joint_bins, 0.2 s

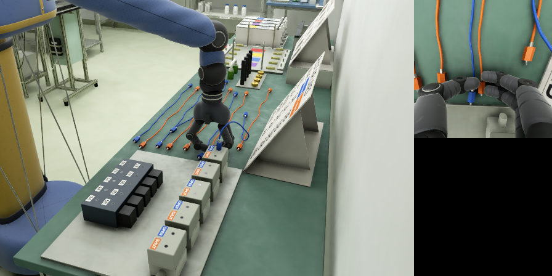R joints 84 26 -111 62 -66 6 130, 942 -262 7, 1 0 -100, 100 -4 1, 5, tips 0 -18 159, 15 6 160, -15 13 160. Torso joints 845. Camera 1176 -1233 622, -22 84 -49, 97 26 2

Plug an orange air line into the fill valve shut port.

128 128 128 128 128 128 128 0 128 137 124 128 125 124 128 122 125 128
